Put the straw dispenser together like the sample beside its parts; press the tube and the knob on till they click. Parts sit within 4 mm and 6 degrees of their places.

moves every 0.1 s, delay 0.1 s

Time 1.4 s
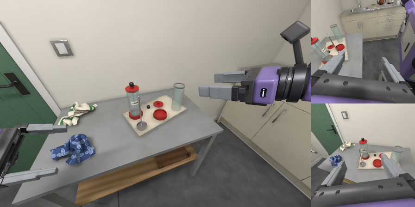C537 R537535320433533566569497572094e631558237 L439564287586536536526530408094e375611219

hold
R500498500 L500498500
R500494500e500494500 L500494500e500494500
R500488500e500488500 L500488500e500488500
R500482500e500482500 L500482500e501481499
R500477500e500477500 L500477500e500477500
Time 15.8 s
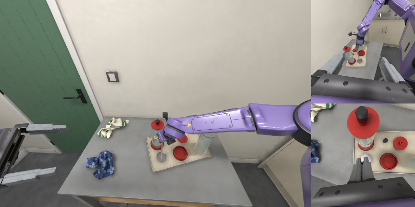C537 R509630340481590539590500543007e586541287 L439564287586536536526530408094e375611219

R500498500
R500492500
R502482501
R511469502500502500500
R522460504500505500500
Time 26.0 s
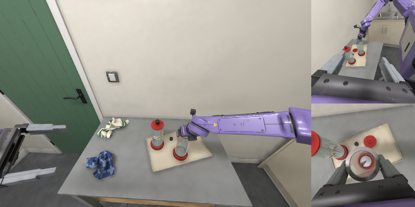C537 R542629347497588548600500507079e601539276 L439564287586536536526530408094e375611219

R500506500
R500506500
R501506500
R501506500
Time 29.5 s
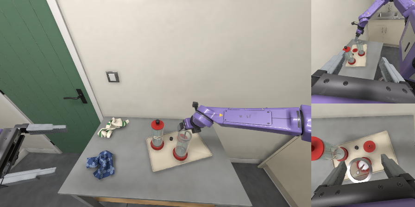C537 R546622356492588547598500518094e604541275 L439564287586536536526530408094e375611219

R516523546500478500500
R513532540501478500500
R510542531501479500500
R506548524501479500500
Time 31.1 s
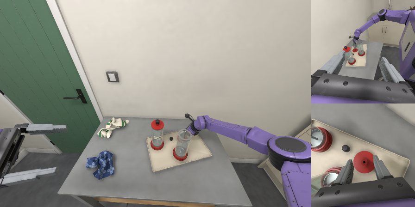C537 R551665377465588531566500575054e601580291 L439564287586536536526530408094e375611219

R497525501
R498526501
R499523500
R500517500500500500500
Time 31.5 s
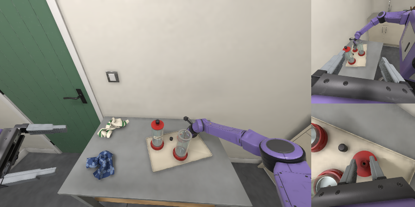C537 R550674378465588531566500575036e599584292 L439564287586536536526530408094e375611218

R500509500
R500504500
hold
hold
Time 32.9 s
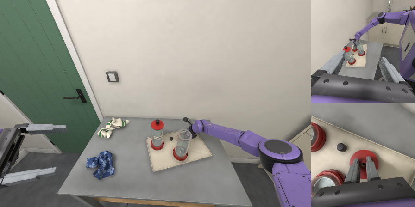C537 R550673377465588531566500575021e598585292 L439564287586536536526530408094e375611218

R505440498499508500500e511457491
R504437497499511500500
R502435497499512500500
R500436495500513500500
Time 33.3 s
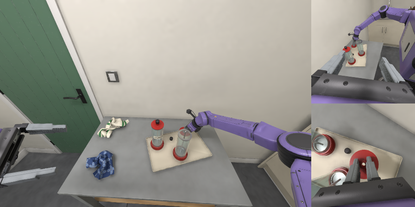C537 R552653377467588534572500569021e603571289 L439564287586536536526530408094e375611219

R498436492500514500500
R496438488500514500500
R493439482499514500500
R489443475499513500500
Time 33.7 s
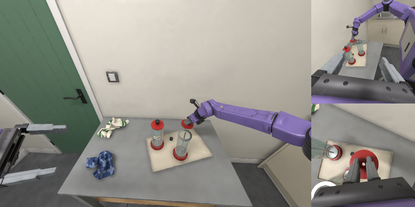C537 R551631374473588540583500556021e606557283 L439564287586536536526530408094e375611218

R486448467499513500500
R483458460499512500500
R482470453499510500500
R483487453500507499500e503479477
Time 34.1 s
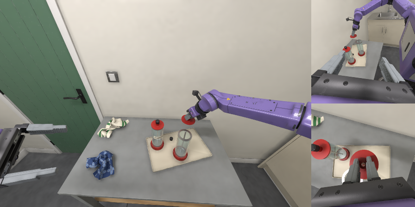C537 R547612364480588543591500542021e607544275 L439564287586536536526530408094e375611219

R486504459e503487484
R490517471e502495492
R494520485e501501499
R498516494499500501500e500503502
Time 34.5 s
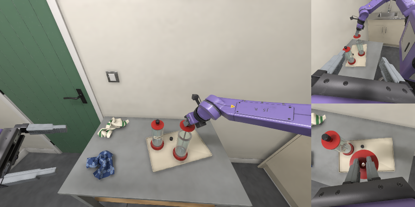C537 R542610349483588545593499537021e608539269 L439564287586536536526530408094e375611219

R499509498
R500503499
hold
hold
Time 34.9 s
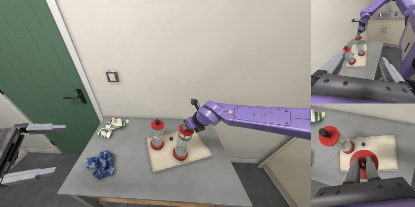C537 R541615347482588544593500537021e608539269 L439564287586536536526530408094e375610219

hold
R500501501
R501503501
R501505501500500499500
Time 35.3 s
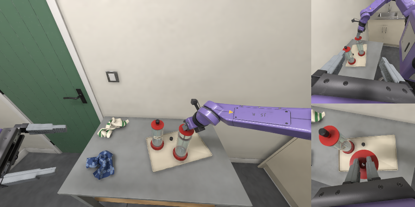C537 R541615348482588544593500537021e608539269 L439564287586536536526530408094e375611219

R501506500
R500506500
R500506500
R500506500
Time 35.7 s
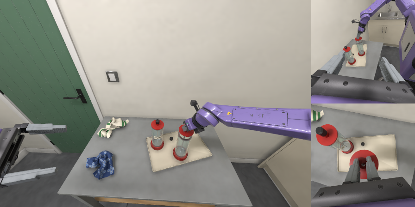C537 R541617348483588544593499537021e608540270 L439564287586536536526530408094e375611219

R500506500
R500507499
R500506500
R500506500
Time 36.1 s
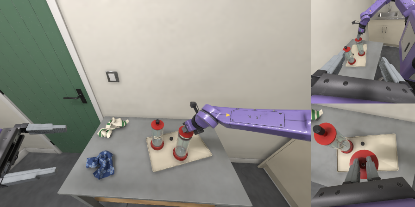C537 R541619348483588544593499537021e608540270 L439564287586536536526530408094e375611219

R500506500
R500506500
R500507499
R500507500
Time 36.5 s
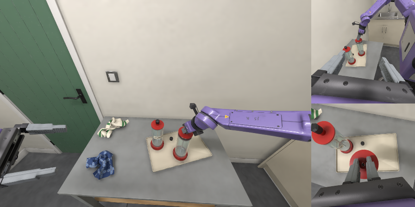C537 R541621348483588544593499537021e608541271 L439564287586536536526530408094e375611219

R500507500
R500506500
R500506500
R500505499
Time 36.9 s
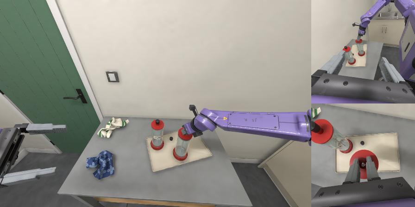C537 R541624348483588544593499537021e607542272 L439564287586536536526530408094e375611219

hold
hold
hold
R500500500500500500521
hold
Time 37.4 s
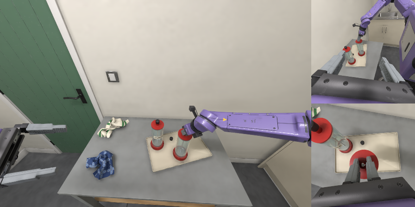C537 R541625348483588544593499537021e607542272 L439564287586536536526530408094e375611219

hold
hold
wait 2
R502490499500500500512
R503480501
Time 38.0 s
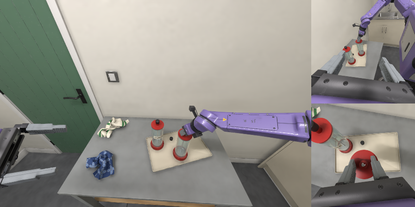C537 R541625348483588544593499537042e607542273 L439564287586536536526530408094e375611219

R504473512500497501500
R505474526501493502500
R505484538502487503500
R504498544503482504500
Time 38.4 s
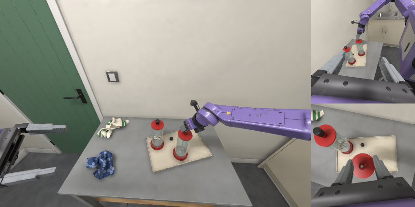C537 R542617352481588544592500540054e609542271 L439564287586536536526530408094e375611219

R502511543503479504500
R500519538503479504500
R498525532504479505500
R496529527504479505500
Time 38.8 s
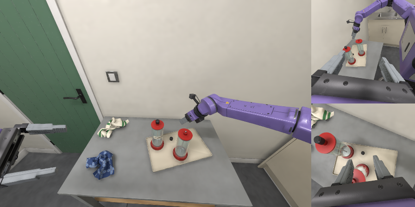C537 R543619366467586540580503560054e608551278 L439564287586536536526530408094e375611219

R494533523504478505500
R493535519504478505500
R492537515504478505500
R491538511504479505500
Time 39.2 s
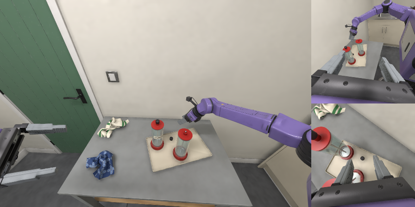C537 R541630375453582532561504579054e606564286 L439564287586536536526530408094e375611219

R489539507504479505500
R488540503504479505500
R486542499504478505500
R485543495504479504500
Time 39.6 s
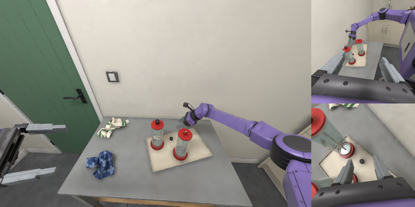C537 R537643378441578521537503593054e600578291 L439564287586536536526530408094e375611219

R485545492503480504500
R485545491503483503500
R488540493502489502500
R492530496
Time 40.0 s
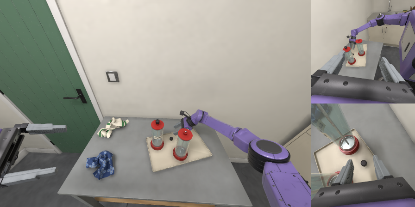C537 R532659376433574508513501599054e591591295 L439564287586536536526530408094e375610219

R496517498
hold
hold
hold
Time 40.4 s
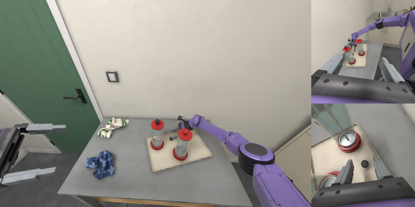C537 R530667375432573506509500600054e587596296 L439564287586536536526530408094e375610219

hold
R498508501
R496517501500500500484
R495524501
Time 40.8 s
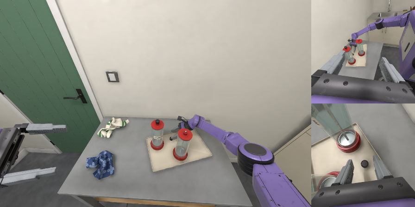C537 R530669375432573506509500600054e587596296 L439564287586536536526530408094e375611219

R497525501501500500500
R498521500
R499516500
R500509500
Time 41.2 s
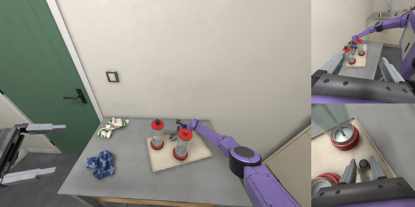C537 R528677375432573506509500600038e581602296 L439564287586536536526530408094e375610219

hold
hold
hold
R501500500500500500462
hold
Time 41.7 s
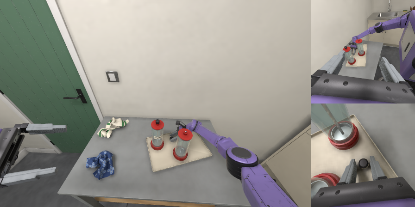C537 R528679375432573506509500600038e579603296 L439564287586536536526530408094e375611219

hold
hold
R500498500
R500491501
R500481502
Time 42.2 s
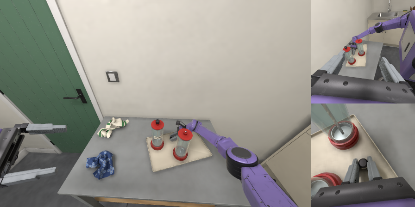C537 R528679375432573506509500600025e579603296 L439564287586536536526530408094e375611219

R502465504500502500500
R503452506500505500500
R506441509500509501500e532463497
R506437508499512501500
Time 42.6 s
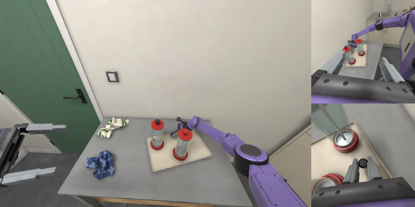C537 R529668376433573508511499599025e586597296 L439564287586536536526530408094e375611219

R508435507499515501500
R509434504500516500500
R510435499500517500500
R511435493500517500500
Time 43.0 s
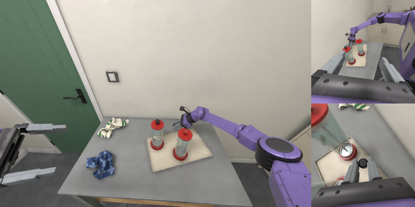C537 R532645379435573519528500596025e597583293 L439564287586536536526530408094e375611219

R512438486499517500500
R512440479499517500500
R512446469499517500500e529459463
R512453460499516500500e529463458
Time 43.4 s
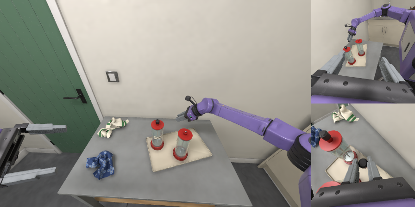C537 R536623375440573533548500588025e608568285 L439564287586536536526530408094e375611219

R511466450499514500500e529471454
R509480445499512500500
R506499448
R503514457499503500500
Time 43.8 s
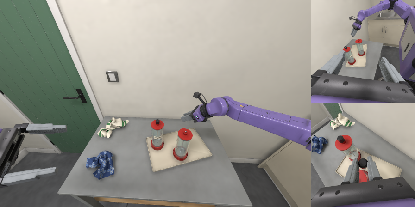C537 R540609359447573544564500577025e619557269 L439564287586536536526530408094e375611219

R501523473
R501523487
R500515496
hold
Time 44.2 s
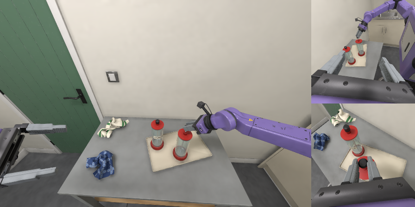C537 R541615348448573545566500575025e624559261 L439564287586536536526530408094e375611219

R500501500
hold
hold
hold
